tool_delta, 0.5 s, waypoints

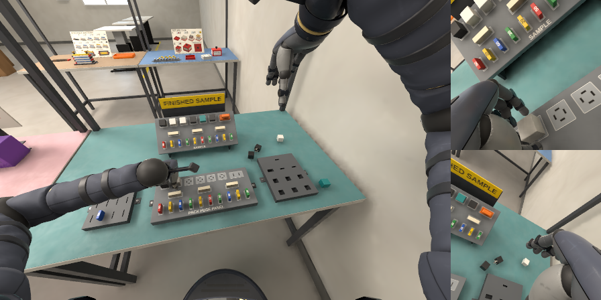R 124 155 363, 0 100 0, 0 0 100, 96, tips 15 -12 123, 21 106 124, 4 106 125, -13 107 122, -28 104 102. L -194 506 335, -2 100 0, 19 0 -98, 25, tips 15 -19 124, 15 -75 125, 6 -43 74, -10 -41 65, -22 -39 59. Base. Head 0 45. Camera 554, 0 71 71, 100 0 0

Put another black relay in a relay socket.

R500500500t500500500 L488498421502478514501t500500500i499500500m500500501r500501500l500500500 B500500500
